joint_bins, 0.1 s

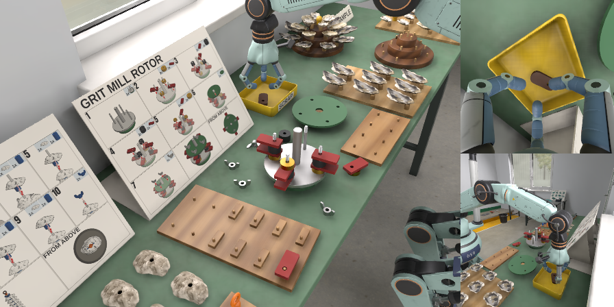R joints 5 54 45 1 69 -117, 654 -54 787, 0 0 -100, -38 93 0, 41, tips 0 -28 133, 25 14 133, -25 15 132. Torso joints 155. Base. Camera 200 930 1441, 39 -66 -65, -88 -47 -6

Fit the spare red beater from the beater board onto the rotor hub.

127 121 133 128 130 129 75 128 128 128 128 128 128 128 128 128 128 128 128 128
